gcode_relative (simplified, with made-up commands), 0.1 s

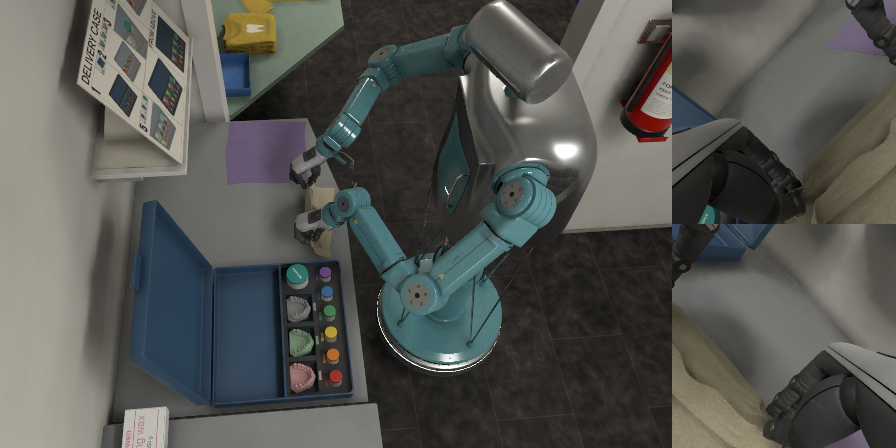R 498 -99 43, 0 0 -100, 99 11 0, 1, tips 14 36 124, 21 50 126, 4 54 125. L 491 83 43, -1 0 -100, -100 6 1, 1, tips 15 -35 125, 21 -51 126, 5 -52 125. Base. Camera 523 939 1454, -6 -54 -84, -100 6 4

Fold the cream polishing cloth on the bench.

T1 G91 G1 X-0.1 Y0.2 Z8.1 A0.0 B0.0 C0.0 S0.0
T2 G91 G1 X0.7 Y0.3 Z8.3 A0.0 B0.0 C0.0 S0.0
